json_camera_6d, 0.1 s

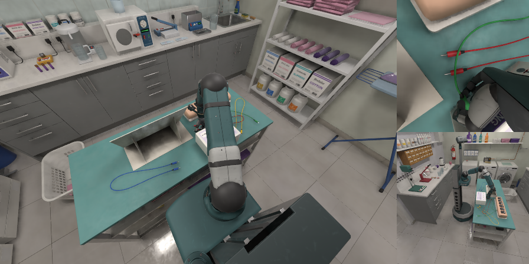R -3 17 966, -37 92 9, 56 15 81, 0, tips 18 35 106, 19 55 108, 6 43 64. Base. Head -31 53. Camera 812, 0 -60 -80
{"arm": {"position": [-0.003, 0.017, 0.966], "rotation": [-0.737, -0.355, 0.575, 0.563, 0.149, 0.813], "gripper": 0.000, "thumb": [0.018, 0.035, 0.106], "index": [0.019, 0.055, 0.108], "middle": [0.006, 0.043, 0.064]}, "base": [0.000, 0.000, 0.000], "head": [-0.537, 0.926]}

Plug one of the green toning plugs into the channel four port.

{"arm": {"position": [-0.002, 0.018, 0.964], "rotation": [-0.737, -0.354, 0.575, 0.563, 0.149, 0.813], "gripper": 0.000, "thumb": [0.018, 0.039, 0.104], "index": [0.020, 0.049, 0.105], "middle": [0.006, 0.044, 0.063]}, "base": [0.000, 0.000, 0.000], "head": [-0.537, 0.926]}
